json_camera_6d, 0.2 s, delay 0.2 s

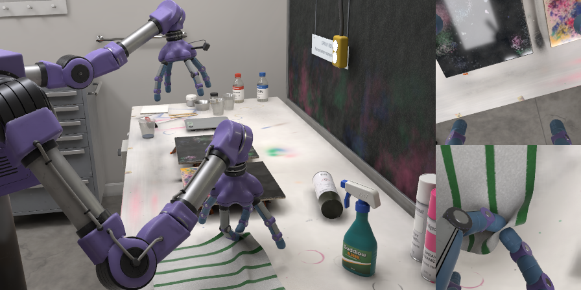R 57 232 1290, 8 92 39, 57 -36 73, 0, tips 0 -18 176, 123 0 174, 0 -2 168, -124 0 173. L -125 -201 1766, 15 95 28, 59 14 -80, 195, tips 0 110 179, 110 0 179, 0 -110 179, -110 0 179. Camera 692, -3 -94 -33
{"right": {"position": [0.057, 0.232, 1.290], "rotation": [-0.815, -0.165, 0.555, 0.573, -0.363, 0.734], "gripper": 0.000, "thumb": [0.000, -0.018, 0.176], "index": [0.123, 0.000, 0.174], "middle": [0.000, -0.002, 0.168], "ring": [-0.124, 0.000, 0.173]}, "left": {"position": [-0.125, -0.201, 1.766], "rotation": [0.793, -0.282, 0.540, 0.590, 0.138, -0.795], "gripper": 0.195, "thumb": [0.000, 0.110, 0.179], "index": [0.110, 0.000, 0.179], "middle": [0.000, -0.110, 0.179], "ring": [-0.110, 0.000, 0.179]}}

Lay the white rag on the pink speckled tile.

{"right": {"position": [0.048, 0.204, 1.306], "rotation": [-0.833, -0.184, 0.522, 0.546, -0.428, 0.720], "gripper": 0.000, "thumb": [0.000, 0.010, 0.160], "index": [0.117, 0.000, 0.176], "middle": [0.000, -0.028, 0.149], "ring": [-0.115, 0.000, 0.177]}, "left": {"position": [-0.125, -0.201, 1.766], "rotation": [0.793, -0.282, 0.540, 0.590, 0.137, -0.795], "gripper": 0.195, "thumb": [0.000, 0.110, 0.179], "index": [0.110, 0.000, 0.179], "middle": [0.000, -0.110, 0.179], "ring": [-0.110, 0.000, 0.179]}}
